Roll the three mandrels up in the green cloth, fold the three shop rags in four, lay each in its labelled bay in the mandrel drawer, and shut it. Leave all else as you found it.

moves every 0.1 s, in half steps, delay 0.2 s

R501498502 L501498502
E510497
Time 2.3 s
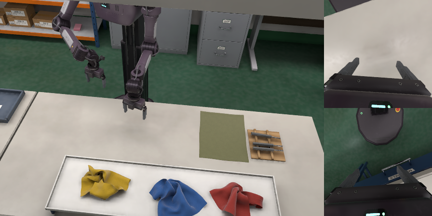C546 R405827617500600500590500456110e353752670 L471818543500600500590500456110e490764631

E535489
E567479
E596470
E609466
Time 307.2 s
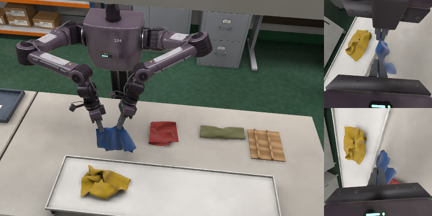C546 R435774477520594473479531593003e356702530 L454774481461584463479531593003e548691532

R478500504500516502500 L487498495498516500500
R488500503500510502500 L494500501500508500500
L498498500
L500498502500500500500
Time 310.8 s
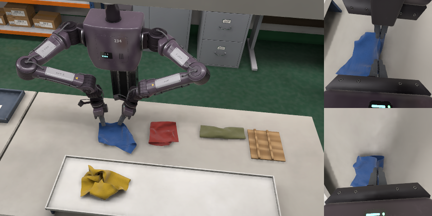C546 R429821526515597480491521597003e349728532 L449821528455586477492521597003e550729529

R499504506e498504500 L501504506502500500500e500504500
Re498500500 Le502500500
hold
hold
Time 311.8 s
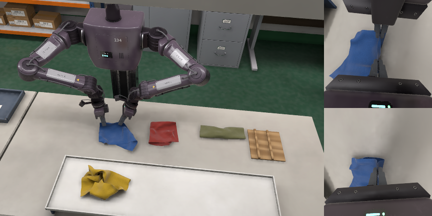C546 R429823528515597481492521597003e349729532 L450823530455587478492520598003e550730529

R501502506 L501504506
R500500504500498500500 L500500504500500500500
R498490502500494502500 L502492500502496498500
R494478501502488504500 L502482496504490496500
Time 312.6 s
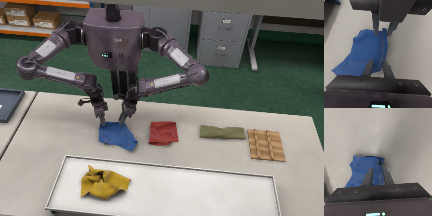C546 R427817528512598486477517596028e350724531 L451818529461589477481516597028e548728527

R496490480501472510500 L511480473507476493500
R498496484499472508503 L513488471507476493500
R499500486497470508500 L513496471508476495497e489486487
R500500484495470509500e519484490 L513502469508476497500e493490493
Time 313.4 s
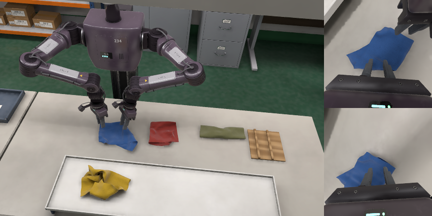C546 R426815518503599487434511574031e356717527 L457815513476594477446507584030e544722523

R498506478497472508500 L515506464506476497500
R500506478495470509505 L517506464506476497503
R500506478495470509500 L517506464506476499500
R500506478497472508500 L517506464508476499500
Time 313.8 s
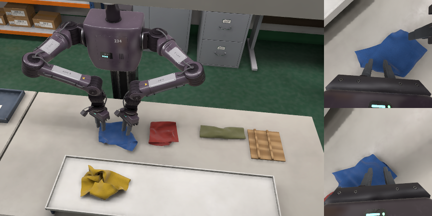C546 R426816514500599485420509559031e360716526 L461816506481596477434505575030e543723523

R500504478497472508500 L516506462508476497496
R500504478497472508505 L516506462506476497500
R500506478497472508500 L517508464506476497500
R500506478497472508497e518492494 L517508466506478499505
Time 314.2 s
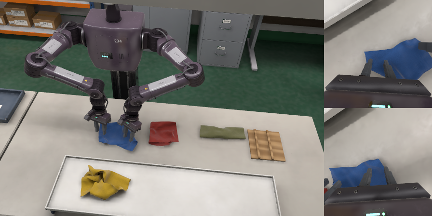C546 R427818508496598482407503537037e364715524 L465818496487597480419501559029e542723522

R500504484497478506500e514490497 L511506473504482500514
R501502488498484504500 L508504481502486500500
R500500496498492502507 L505500491
L500496498500498498500e493492495
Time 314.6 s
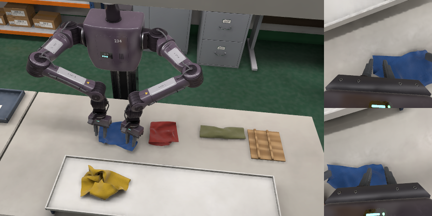C546 R427819504495598480403499523034e367714523 L468820490489598482413500549028e541724521

R498500504500500500500 L498500504500500498503
L498500504500500500487
hold
hold
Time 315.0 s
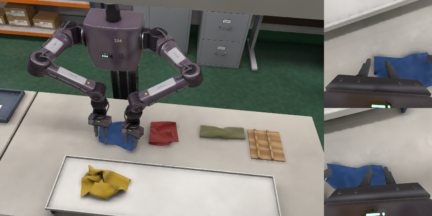C546 R427819504495598480403499522034e368713523 L468820490490598482412500548043e541723521

hold
hold
hold
R500506500 L498504502
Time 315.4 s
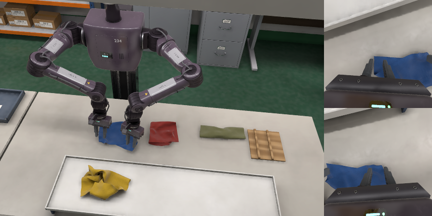C546 R427819504495598480403499523034e367713523 L468820490490598482412500548028e541723521

R500516500 L498514502
R502524502500502500500 L498524502
R504530502500504500500 L496530500
R504534500 L494532503
R504532500500502500500 L496530502
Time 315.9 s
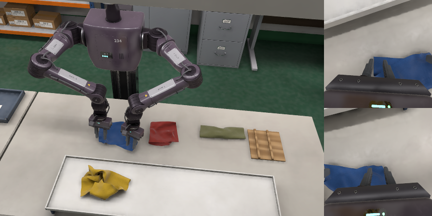C546 R428823504495598480403499524034e369717523 L467824490490598482412500548028e540726521

R504526500 L496524502
R502518500498502498500 L496518502
R500508500 L498508502
hold
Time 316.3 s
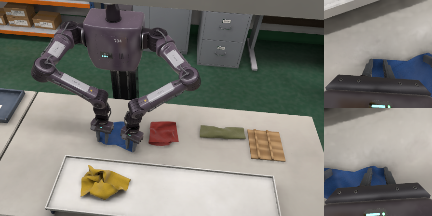C546 R429830503494598480403499525034e371721522 L467830490490598482412500548028e538729520

hold
hold
R500506502500500500496 L500508502500500498496
hold
R498506502500500500496
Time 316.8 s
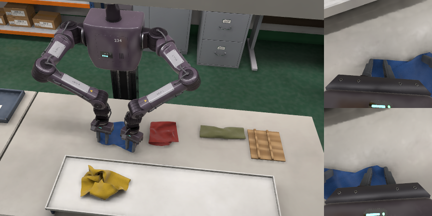C546 R429830503494598480403500526034e371721522 L466830490489598482413500548028e538729520

hold
hold
R498506502502500500497
R500506502502500500495 L502506502500500498496
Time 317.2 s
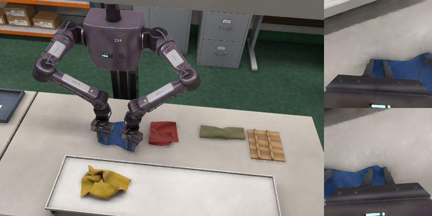C546 R429830503494598479403500526030e371721522 L466830490489598482413500549024e538729520

hold
R502504502500500500490 L500506504500500498496
R504504502
R504504500500500500496 L499506506500500500497
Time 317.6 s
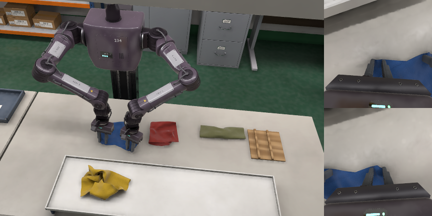C546 R429830503494598480403500526020e372721522 L466830490490598482413500549017e538729520

R504504500
R504504502500500500496 L499506506500500498497
R504504502 L497506506
R504504500500500500497 L497506506502500498497
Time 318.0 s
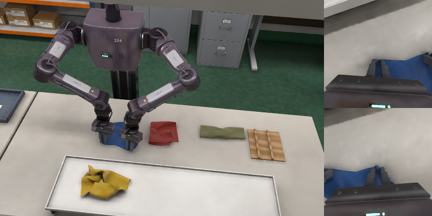C546 R430830502494598480403499526012e373721522 L465830491489598481413500549010e538729520

R504504500
R504504502500500498497 L498508504500500500497
R504504502 L497508506
R504504502500500500500 L497508506
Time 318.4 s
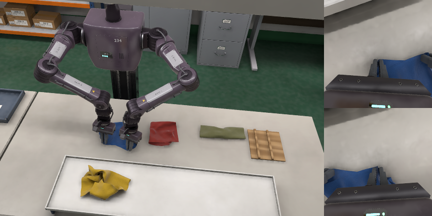C546 R431830502494598480403500526004e374722522 L465830491490598482413500549003e537729519

R504504500 L495508507
R504504500
L497508506
hold
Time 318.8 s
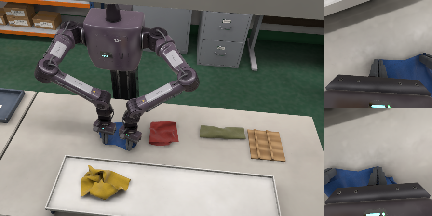C546 R432830502494598480403500526003e375722522 L464830491490598481413500549003e536729519

hold
hold
R500496500 L500500504502494500500
R498488498 L502490502502486500500
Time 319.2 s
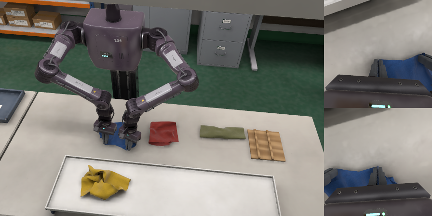C546 R432830502494598480403500526003e375722521 L464830491490598481412500548003e536729519

R491474495498498500500 L504474498502478502500
R487462493 L506462495502474502500
R485458495498496500500 L506458495500472502500
R483458494496496500500 L505460493500472502500
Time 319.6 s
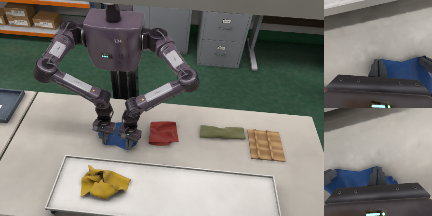C546 R431825500494598479403500525003e372718522 L465825491491598482406498535003e537728519

R485462491 L503460494502470502500
R485464489498498500500 L503462494502470502500e491482495
R485462491498496500500 L503462494502472500500
R485460493 L504462496502472500500
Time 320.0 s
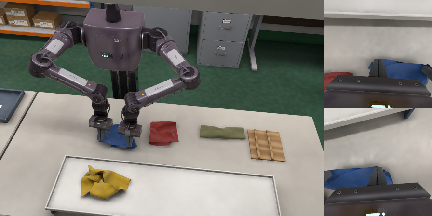C546 R427816498495597477402500522003e368713523 L466816488494598481401496510003e538724519

R485460493498498502500e489470507 L504462496502472502500
R485462495498496502500 L504462496502472502500e495476494
R487462493496496500500e494488505 L503462494502470502500e491464495
R487460491496498500500e485478510 L501462494500472504500e492460497
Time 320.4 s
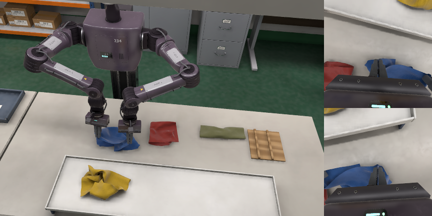C546 R425808496495597476402500520003e364707525 L467808487497598482400495491003e537720519

R487462489496498500500e487474509 L499462492498472504500e496460498
R489462489496498500500e489478509 L501458492499472506500e498462502
R491458487496498500500 L501458492499472506500e498460502
R489460489496498500500 L501462492499472506500e500472504
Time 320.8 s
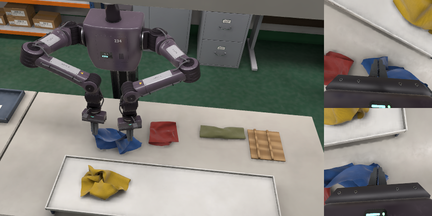C546 R422798493495596472402500518003e361701527 L468799485497598481406491467003e537711519

R487460489496498500500 L499460492497472506500e498472504
R485462489496498500500 L499460492497472506500e496468504
R489460487496496500500 L497458492499472506500e494462505
R489464489496496502500 L499460492499474506500e493464507
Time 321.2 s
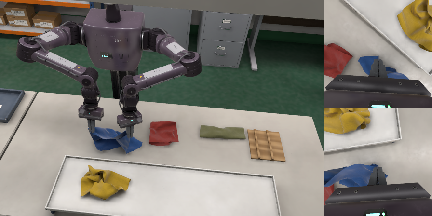C546 R420791490495595470401500517003e358697530 L468791483497598478415486450003e537704520

R489462489496498502500 L499460492497474506500e495470507
R489460489496498500500 L499462492499472506500e494472505
R489458489494498501500 L497462490499472506500e490468505
R487460489494498501500e494474517 L497462490497472506500e489464507
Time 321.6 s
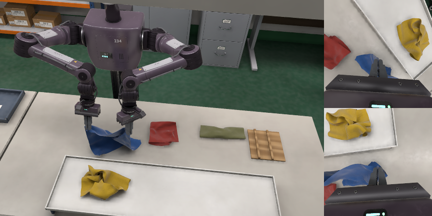C546 R417782487495594467401500514003e356692533 L468783480497597476428481434003e536696522

R487460489496498500500e498464518 L497460492497472506500e491466509
R489460489496498500500e496470517 L497462494497472506500e493474507
R489460491496498500500e493480515 L497462494497472506500e486472505
R487462491494498501500e491484515 L497462490496472504500e483468508
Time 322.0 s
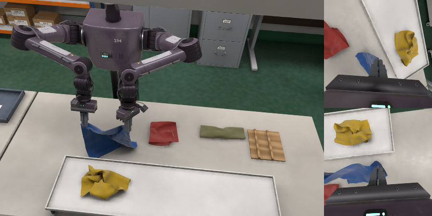C546 R415774485495593463401500512003e354686537 L467774478497596473445476420003e535689524

R487462489494498501500e496476519 L495460492496472504500e480472506
R487462491494498501500e500470520 L495460494494472503500e481472508
R489460491494498501500e496474519 L497462494494472503500e479466510
R489462491494498501500 L499464494494472505500e477462512
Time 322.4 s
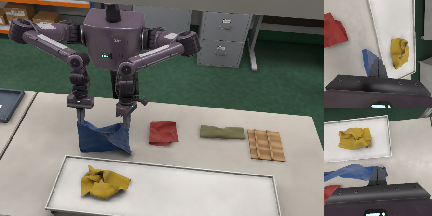C546 R412765482495591459401500511003e352680541 L466766476500595470464472411003e532682526

R487462489492498501500 L498462496494472505500e477464514
R487464489492498501500 L498464496494472503500e479474508
R489470493 L498470498496478502500e482486502
R493476495496498500500 L496480498496484502500
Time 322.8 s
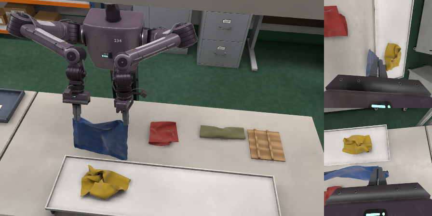C546 R409757479496589455400500509003e350677545 L466758475504594466485467407003e528674529

L500490500
hold
hold
hold
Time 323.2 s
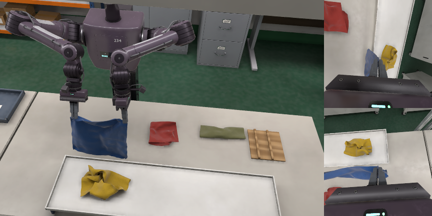C546 R408754478496588453400500508003e349676547 L466755474506594465492466406003e526673530

hold
hold
hold
R500498502
